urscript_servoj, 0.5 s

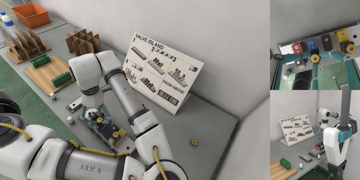R joints 77 64 -59 139 -83 106 30, 299 -203 108, 1 1 -100, -72 -69 -1, 27, tips 0 -20 199, 17 10 200, -17 11 200. Torso joints 302. Base. Camera 134 -532 696, 51 42 -75, 65 -76 2
servoj([1.3483, 1.1176, -1.0212, 2.4206, -1.4514, 1.8477, 0.5219])
rq_move(216)
set_thumb([0.000, -0.020, 0.199])
set_index([0.017, 0.010, 0.200])
set_middle([-0.017, 0.011, 0.200])
set_torso([0.302])
set_base([0.000, 0.000, 0.0000])

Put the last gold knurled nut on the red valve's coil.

servoj([1.3503, 1.1161, -1.0203, 2.4207, -1.4491, 1.8492, 0.5243])
rq_move(194)
set_thumb([0.000, -0.026, 0.199])
set_index([0.023, 0.013, 0.199])
set_middle([-0.024, 0.013, 0.200])
set_base([0.000, 0.000, 0.0001])
